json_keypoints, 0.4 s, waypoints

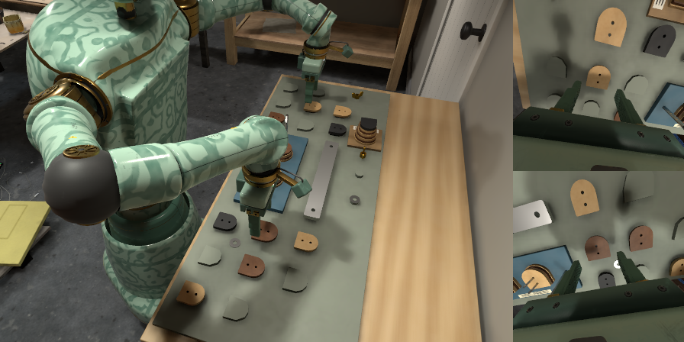R 467 -201 69, 0 0 -100, 0 -100 0, 66. L 470 288 69, 0 0 -100, -1 -100 0, 62. Base. Camera 613 -673 686, -22 68 -70, 95 31 0
{"right": {"points": [467.4, -201.8, 188.8, 467.7, -158.4, 69.0, 467.3, -244.3, 68.7]}, "left": {"points": [469.7, 288.4, 189.0, 469.6, 247.5, 69.0, 470.0, 329.3, 69.0]}, "base": [0.0, 0.0, 0.000]}

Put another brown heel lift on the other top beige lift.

{"right": {"points": [467.5, -201.6, 188.8, 467.6, -158.4, 68.9, 467.2, -244.3, 68.7]}, "left": {"points": [469.1, 287.4, 186.9, 469.0, 246.6, 66.9, 469.5, 328.5, 66.9]}, "base": [0.0, 0.1, 0.000]}
